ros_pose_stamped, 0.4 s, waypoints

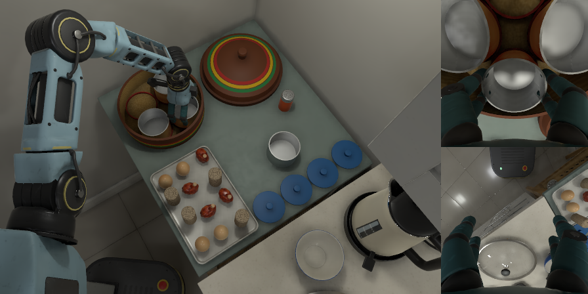R 348 16 1098, 0 0 -100, 0 100 0, 112, tips 19 -66 131, 19 66 131, -19 66 131, -19 -66 131. L 227 618 909, 0 0 -100, 15 99 0, 77, tips 19 47 131, 19 -47 131, -19 -48 131, -19 46 131. Base. Camera 382 92 1898, -3 38 -93, 100 8 0
right_pose: {position: {x: 0.3479, y: 0.0165, z: 1.0984}, orientation: {x: 0.000, y: -1.000, z: 0.001, w: 0.001}}
right_gripper: {position: 0.1117}
right_thumb: {thumb_x: 0.0186, thumb_y: -0.0658, thumb_z: 0.1312}
right_index: {index_x: 0.0186, index_y: 0.0657, index_z: 0.1312}
right_middle: {middle_x: -0.0186, middle_y: 0.0657, middle_z: 0.1312}
right_ring: {ring_x: -0.0186, ring_y: -0.0657, ring_z: 0.1312}
left_pose: {position: {x: 0.2273, y: 0.6180, z: 0.9092}, orientation: {x: 0.074, y: 0.997, z: 0.000, w: 0.002}}
left_gripper: {position: 0.0772}
left_thumb: {thumb_x: 0.0191, thumb_y: 0.0465, thumb_z: 0.1312}
left_index: {index_x: 0.0186, index_y: -0.0469, index_z: 0.1315}
left_middle: {middle_x: -0.0186, middle_y: -0.0476, middle_z: 0.1310}
left_ring: {ring_x: -0.0186, ring_y: 0.0461, ring_z: 0.1313}
base: {forward: 0.0000, left: 0.0000, turn_left: 0.000}

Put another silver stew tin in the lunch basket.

right_pose: {position: {x: 0.3480, y: 0.0165, z: 1.0984}, orientation: {x: 0.000, y: -1.000, z: 0.000, w: 0.000}}
left_pose: {position: {x: 0.2273, y: 0.6180, z: 0.9112}, orientation: {x: 0.077, y: 0.997, z: -0.001, w: -0.002}}
left_gripper: {position: 0.0850}
left_thumb: {thumb_x: 0.0188, thumb_y: 0.0512, thumb_z: 0.1311}
left_index: {index_x: 0.0186, index_y: -0.0517, index_z: 0.1313}
left_middle: {middle_x: -0.0186, middle_y: -0.0525, middle_z: 0.1307}
left_ring: {ring_x: -0.0186, ring_y: 0.0509, ring_z: 0.1312}
base: {forward: -0.0001, left: 0.0001, turn_left: 0.000}
